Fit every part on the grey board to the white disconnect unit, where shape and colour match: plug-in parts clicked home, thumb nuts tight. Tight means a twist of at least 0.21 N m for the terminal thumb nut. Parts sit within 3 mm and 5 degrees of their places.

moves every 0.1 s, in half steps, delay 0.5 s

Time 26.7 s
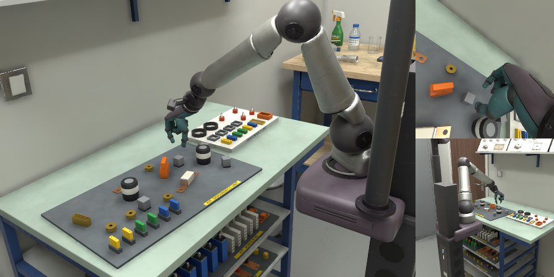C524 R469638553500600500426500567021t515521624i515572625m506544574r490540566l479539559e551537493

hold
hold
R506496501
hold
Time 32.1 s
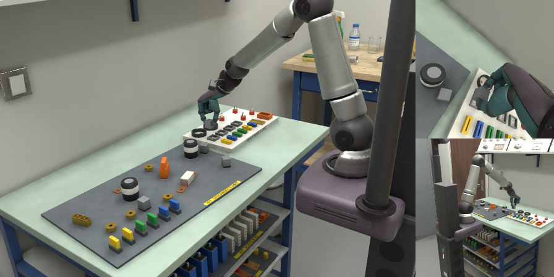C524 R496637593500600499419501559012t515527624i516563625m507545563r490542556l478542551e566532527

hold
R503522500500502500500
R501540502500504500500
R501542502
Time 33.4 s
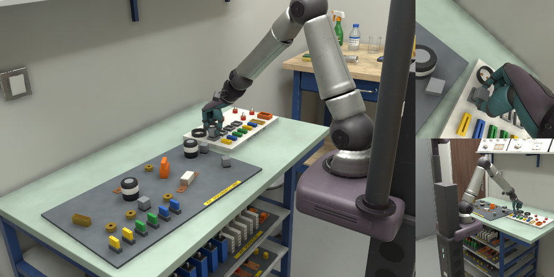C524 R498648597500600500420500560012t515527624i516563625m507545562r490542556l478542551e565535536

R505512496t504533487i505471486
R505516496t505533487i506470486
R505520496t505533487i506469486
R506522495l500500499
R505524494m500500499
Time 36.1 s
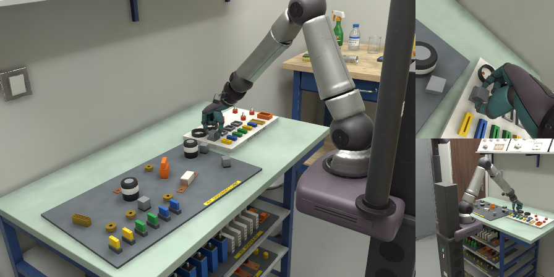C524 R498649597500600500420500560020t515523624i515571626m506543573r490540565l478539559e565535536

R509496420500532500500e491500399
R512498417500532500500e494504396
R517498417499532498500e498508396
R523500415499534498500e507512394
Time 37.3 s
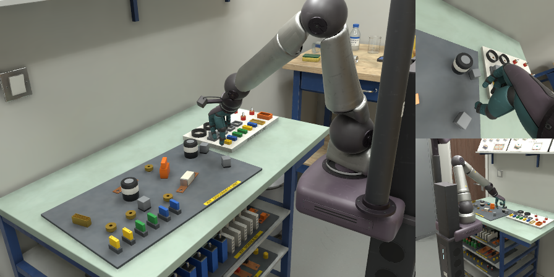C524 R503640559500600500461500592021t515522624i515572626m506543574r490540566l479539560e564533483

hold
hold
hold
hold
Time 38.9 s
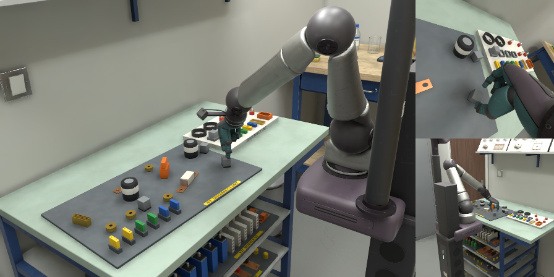C524 R508645548500600500478500598021t515522624i515572626m506543574r490540566l479539560e562539469

hold
Rt500505500i500494500
hold
Ri500494500
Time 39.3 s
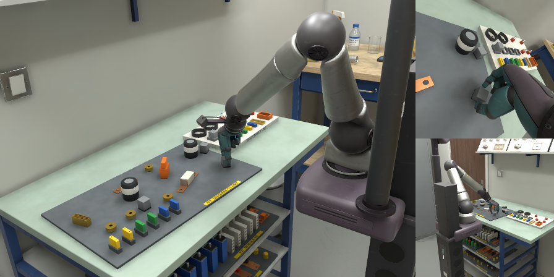C524 R508651548500600500479500598021t515522624i515572626m506543574r490540566l479539560e558541469

Rt500503500i500494500
Rt500503500i500494500
Rt500499500i500498499
Rt500505499i500494498l500500499
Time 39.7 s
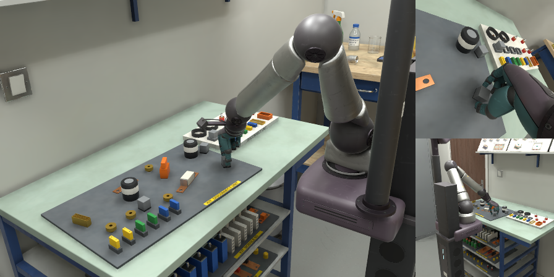C524 R508652548500600500479500598020t515523624i515571626m506543574r490540566l479539560e557542469

Rt501511497i501489496m500500497r500500497l500500497
Rt501516496i502486496
Rm500500497r500500497l501500497
Rm500500497r500500497l501501498
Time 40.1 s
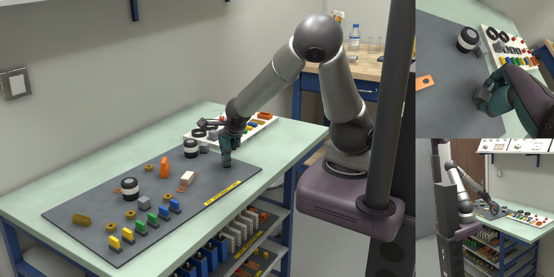C524 R508652548500600500479500598013t515527624i515565626m506543574r490540566l479539560e557542469

Rm500500497l501501498
Rm500500497r500500497l500500498
hold
R503496500m500500497r500501497l500500498
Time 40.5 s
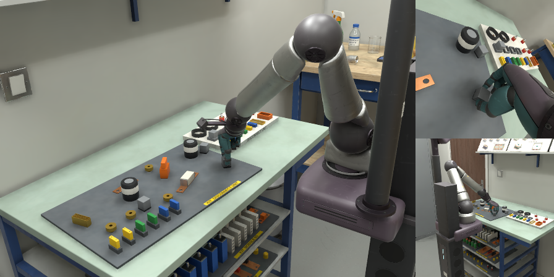C524 R508652548500600500479500598011t515527624i515563625m506543572r490540563l479539557e557542469

R501480502500498500500
R499460506500494500500m500500497l500501498
R493442520500486500500m500501498r499501498
R488434540500476500500
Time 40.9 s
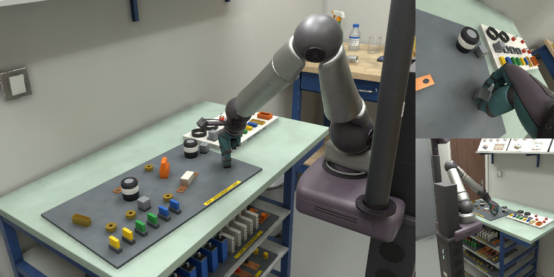C524 R508652548500600500479500598011t515528624i516563625m506543568r490540560l479540554e557542469

R477436565499468498500
R473446589500464500500m500501499r500502499l500501499
R473464599500466500500e502470612
R478480600501468502500e491482600
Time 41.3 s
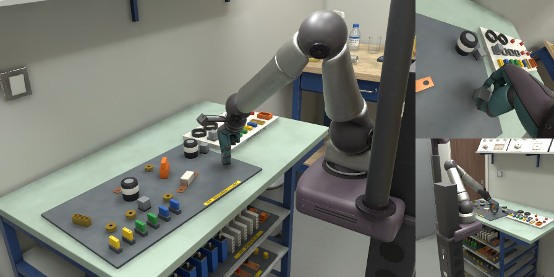C524 R508648549500600500477500597011t515528624i515563625m506544564r490541557l479541552e559540469

R485490595501470502500e486490594
R492496592501472502500e491494593
R499496591500472503500e499498594
R507498591498472501500e503502593
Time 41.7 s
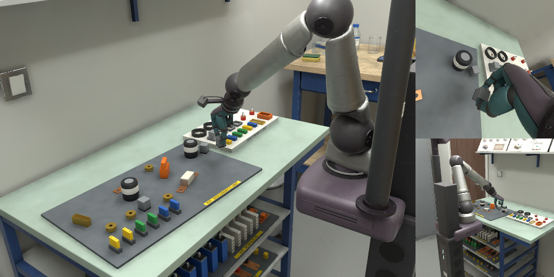C524 R504637561501600500459501591012t515528624i515563625m506545563r490543556l478542551e565532483

R511500593500472500500e506504594
R515504595501470502500e506508594
R521510593501470502500
R525518589501470502500
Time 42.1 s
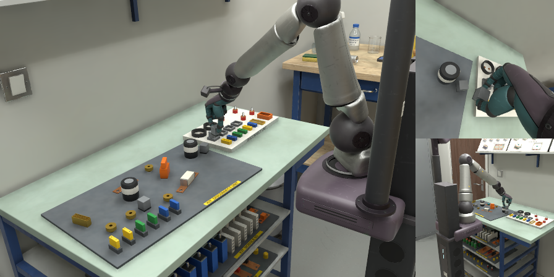C524 R500636577501600500443501582012t515528624i515563625m506545563r490543555l478542551e564530501

R524528570501474502500
R518534549501480502500
R512528526500488503500
R506514511
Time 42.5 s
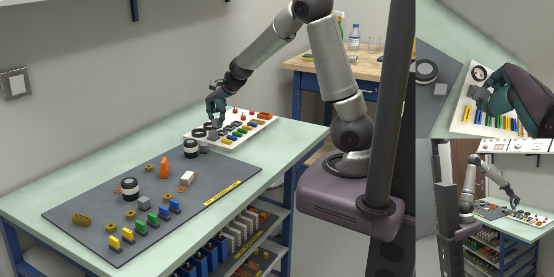C524 R502636594501600500429501571012t515528624i515563625m506545563r490543555l478542551e564531518

R504504502500498500500
hold
hold
R502512499500502500500
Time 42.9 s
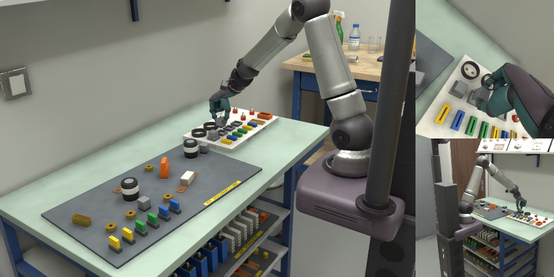C524 R505642606500600500420500559012t515528624i515563625m506545563r490543555l478542551e566534533

R502522499500504500500
R503526500
R502518503
R501512504
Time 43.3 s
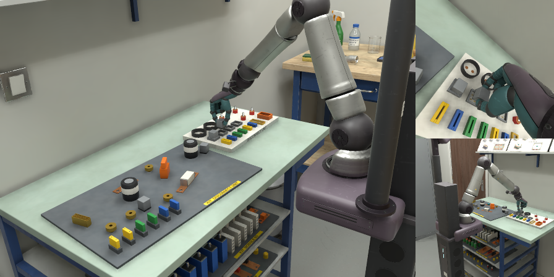C524 R505643606500600500419500558012t515528624i515563625m506545563r490543555l478542551e567535536

R499508506
R501508502
R502506499
R502506499
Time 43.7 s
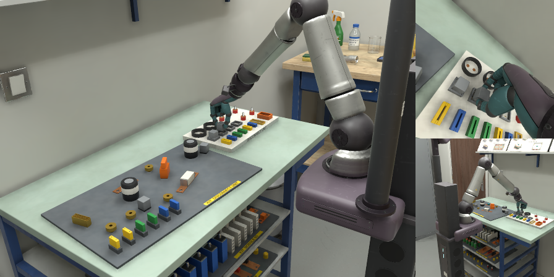C524 R505646607500600500420500559012t515528624i515563625m506545563r490543555l478542551e566536538

hold
hold
R503508498t502518495i502484495r500500501l500500501
R503514498t503528489i504474489m500500501r500499501
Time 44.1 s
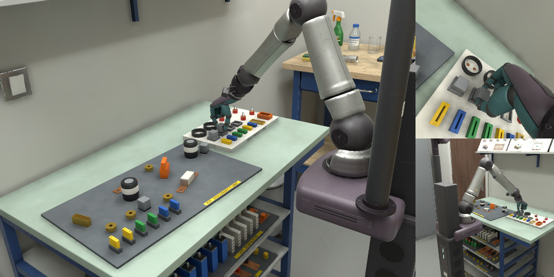C524 R505648607500600500420500560012t515527624i516563625m506545563r490543555l478542551e566536540

R505518496t504533486i506470486
R504520495t504533486i503468485
R504524492m500500499r500501499
R506526495l501500499
hold
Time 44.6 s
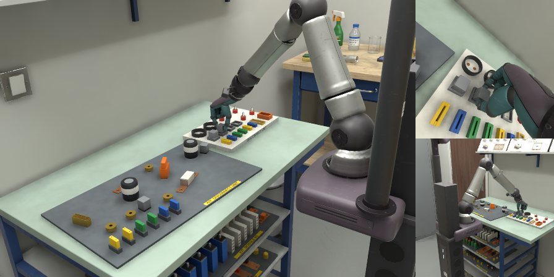C524 R505648607500600500420500560011t515528624i516563625m506545563r490543556l478542551e566537540

Rt504531487i505467484
hold
hold
R502510499t502516495i502482494
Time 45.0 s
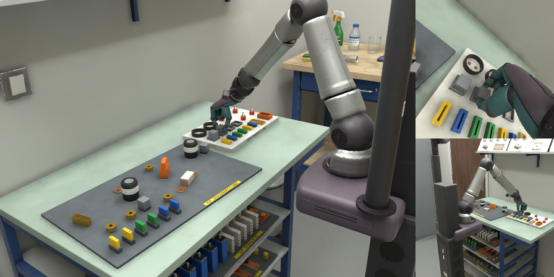C524 R505650607500600501420500560010t515529623i516564625m506545563r490543556l478542551e567537541

R500504500t501500500i501500500
R500502500t500498500i500502500
R500502500t500497500i500504500
Rt500495500i500506500m500499503r500499502l500499501
Ri499506500m500499506r500496504l500498505
Rr500499505l500499504
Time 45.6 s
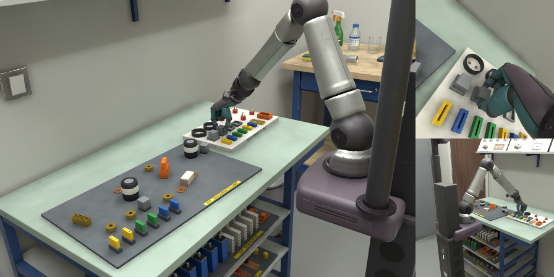C524 R505650607500600501420499560010t515529623i516564625m506545563r490543556l478542551e567537542

Rt500500501i499501500m500500506r500499503l501498504
Rm500500506r500501504l501499504
R502488499i500499500m500499504l501499504
R502472499m500500502r500500503
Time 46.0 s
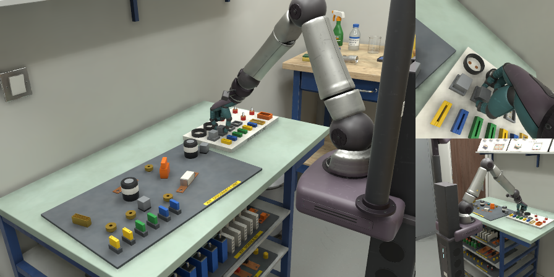C524 R505651607500600500420500559017t514525624i516568625m506545563r490543556l478542551e566537542

R497452492m500500501
R490438480r500500502
R474434459t501488500i500511500r500499501
R459438436500498500500i500512500r500499501
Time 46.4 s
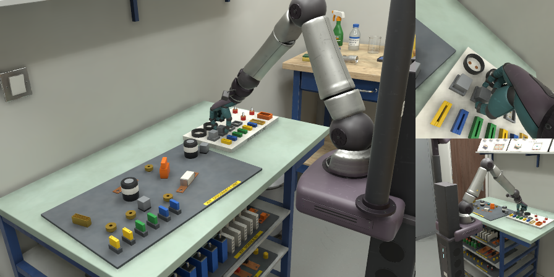C524 R505651607500600500420500559020t514523624i515572626m506544571r490541562l479539557e566537542

R445454419t500490500
R439470408
R436486403
R435496401
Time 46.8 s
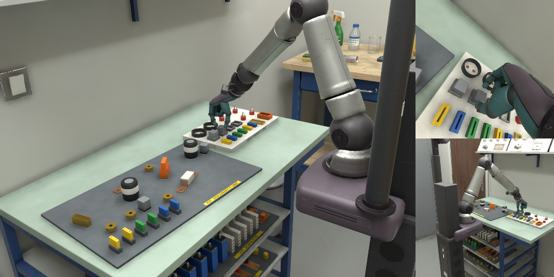C524 R504644606500600500420500559019t515523625i515571626m506543574r490541565l479539559e566535536

R438502406
R444506417500498500500
R455512431
R465520448
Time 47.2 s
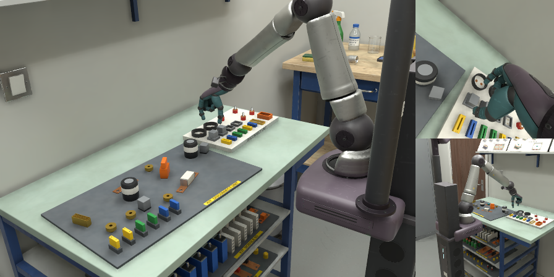C524 R495635593500600500419500559037t515511625i515583626m506543574r490540566l479539559e565532524

R479520466
hold
hold
hold
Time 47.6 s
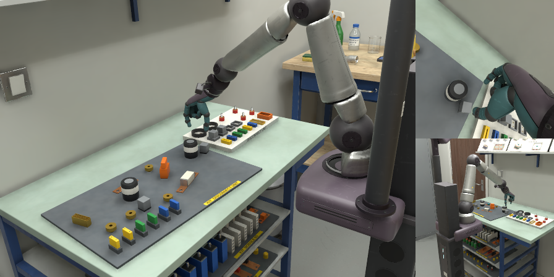C524 R484635576500600500419500559038t515510625i515583626m506543574r490540566l479539559e561531514

hold
hold
R503510498
R503520498
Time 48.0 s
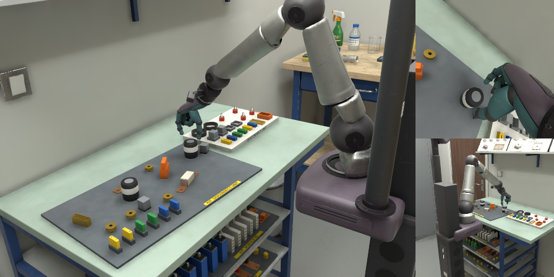C524 R479638569500600500419500558038t515510625i515583626m506543574r490540566l479539559e557533511

R503526498
R502526499
R502526499
R503526500
R503528500
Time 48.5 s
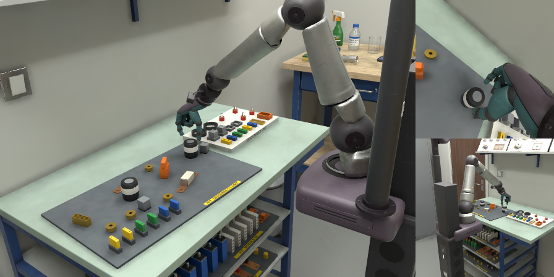C524 R479639569500600500419500558038t515510625i515583626m506543574r490540566l479539559e557533511

R503526500
R503516500
R503506500
hold
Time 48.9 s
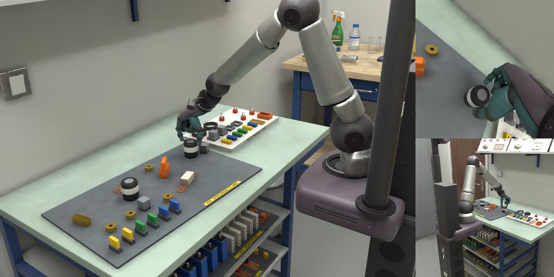C524 R479644569500600500419500558038t515510625i515583626m506543574r490540566l479539559e555534513

Rt500505500i500495500
hold
Rt500505500i500495500
Rt500504500i500495500
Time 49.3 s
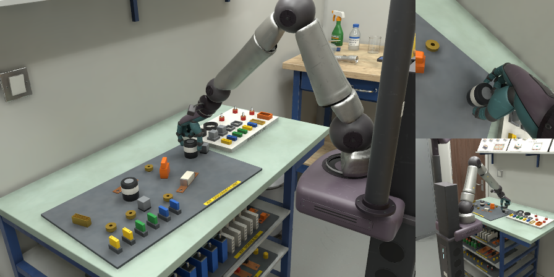C524 R479648569500600500419500558038t515510625i515583626m506543574r490540566l479539559e553535515

Rt500504500i500495500
Rt500504500i500499500
Rt500504499i500495499
Rt501510498i501488498m500500497r500500497l500501498
Rt502515497i502483497
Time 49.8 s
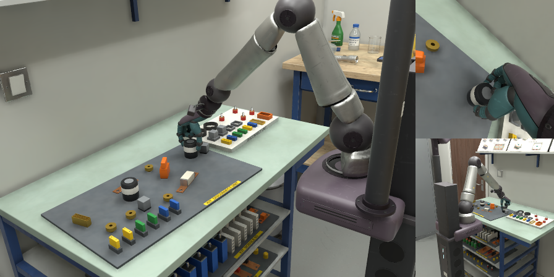C524 R479648569500600500419500558031t515515625i515578626m506543574r490540566l479539559e553535515

Rt501515497m500500497r500500497l501500497
Rt501517497i502483497m500500497r500500497l501500498
Rm500500497l501500498
Rt501516497m500500497r500500497l500500498
hold
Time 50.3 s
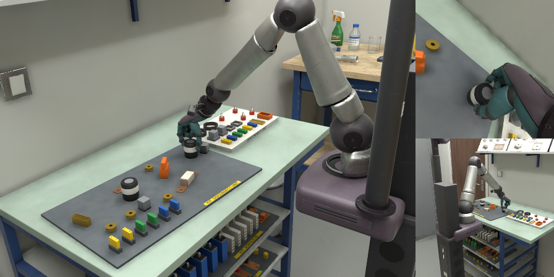C524 R479648569500600500419500558028t515517624i515576625m506544573r490540565l479539559e553535515

Rm500500497r499500497l500500498
hold
Rm500500497r500501498l500501498
hold
